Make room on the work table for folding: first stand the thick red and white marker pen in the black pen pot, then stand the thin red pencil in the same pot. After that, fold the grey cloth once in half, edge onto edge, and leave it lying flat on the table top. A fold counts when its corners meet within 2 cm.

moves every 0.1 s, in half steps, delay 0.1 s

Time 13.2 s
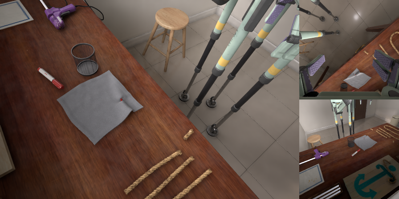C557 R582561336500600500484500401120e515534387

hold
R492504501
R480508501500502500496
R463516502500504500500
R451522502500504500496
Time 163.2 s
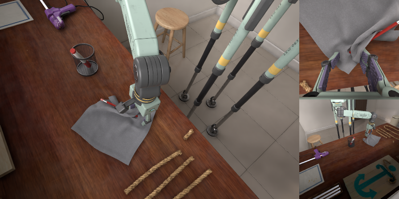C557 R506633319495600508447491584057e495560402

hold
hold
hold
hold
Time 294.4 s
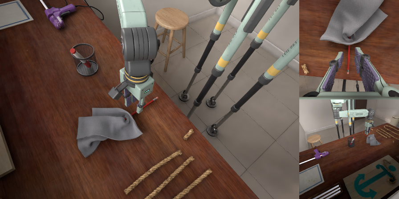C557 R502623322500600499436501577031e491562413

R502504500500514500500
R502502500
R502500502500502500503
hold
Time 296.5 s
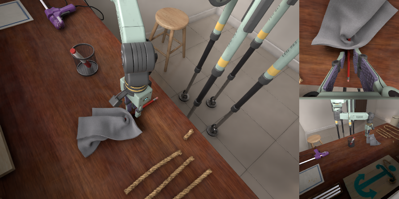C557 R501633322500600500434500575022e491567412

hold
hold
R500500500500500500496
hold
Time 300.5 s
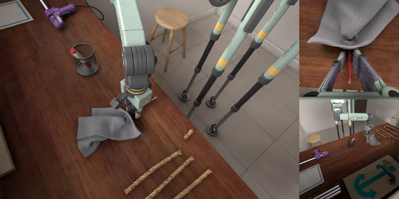C557 R502634322500600500434500575021e491567411

hold
hold
hold
hold
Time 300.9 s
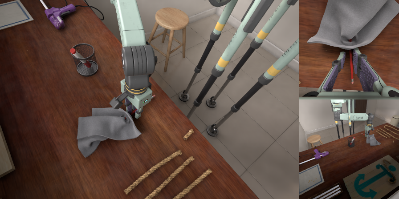C557 R502634322500600500434500575021e491567411

hold
hold
R500500500500500500493
hold
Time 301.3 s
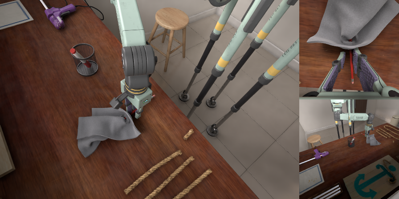C557 R502634322500600500434500575021e491567411

hold
hold
R500500500500500500495
hold
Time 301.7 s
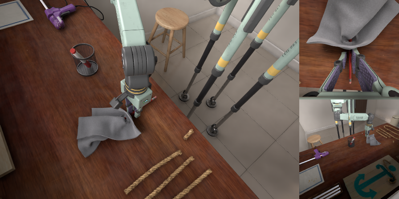C557 R502634322500600500434500575011e491567411

hold
hold
hold
hold
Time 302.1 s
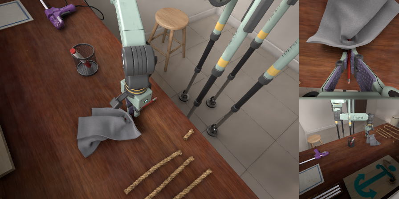C557 R502634322500600500434500575008e491567411

hold
R500502500500500500503
R500502500500500500503
R500500500500500500497
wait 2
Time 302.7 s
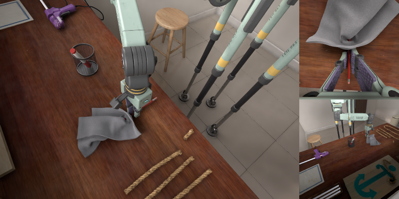C557 R502635322500600500434500575007e491567411

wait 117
R500500500500500500504
hold
hold
hold
R500500500500500500504
R500500500500500500504
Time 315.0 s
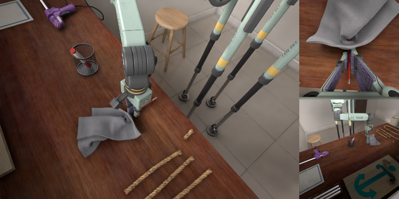C557 R502635322500600500434500575009e491567411

R500500500500500500497
R500500500500500500497
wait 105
R500498500
hold
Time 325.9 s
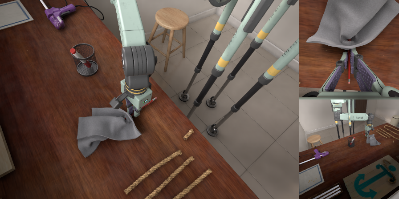C557 R502635322500600500434500575007e491567411

hold
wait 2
R500498500
hold
hold
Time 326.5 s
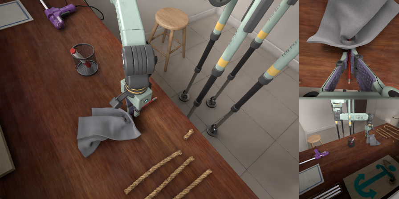C557 R502634322500600500434500575007e491567411

hold
R500502500
R500504500500500500507
hold
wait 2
